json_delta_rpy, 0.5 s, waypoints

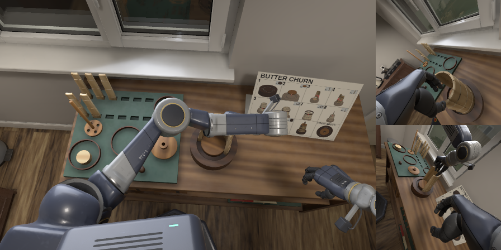R 404 -342 352, 0 0 -100, 57 82 0, 32, tips 15 23 124, 24 70 126, 6 70 125, -10 40 66, -22 38 59. L 519 -40 289, -1 1 -100, -13 -99 -1, 30, tips 14 -24 124, 24 -69 125, 6 -70 126, -10 -42 60, -22 -40 55. Base. Camera 123 -34 1195, 36 14 -92, 38 -93 0

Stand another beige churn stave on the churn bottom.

{"right": {"position": {"x": 0.0, "y": 1.0, "z": -0.2}, "rotation": {"roll": -0.1, "pitch": 0.0, "yaw": 0.0}, "thumb": {"thumb_x": 0.1, "thumb_y": -0.4, "thumb_z": -0.1}, "index": {"index_x": -0.8, "index_y": 0.9, "index_z": 0.0}, "middle": {"middle_x": 0.0, "middle_y": -0.5, "middle_z": -0.1}, "ring": {"ring_x": 0.0, "ring_y": -0.1, "ring_z": 0.0}, "little": {"little_x": 0.2, "little_y": 0.0, "little_z": 0.1}}, "left": {"position": {"x": 20.8, "y": 183.8, "z": 4.1}, "rotation": {"roll": -0.4, "pitch": 0.2, "yaw": -20.0}, "grip": 0.32, "thumb": {"thumb_x": 1.0, "thumb_y": 0.0, "thumb_z": 0.1}, "index": {"index_x": 0.0, "index_y": -0.7, "index_z": 0.0}, "middle": {"middle_x": 0.1, "middle_y": 0.0, "middle_z": 0.0}, "ring": {"ring_x": 0.0, "ring_y": 1.0, "ring_z": 4.8}, "little": {"little_x": 0.5, "little_y": 0.8, "little_z": 4.0}}}
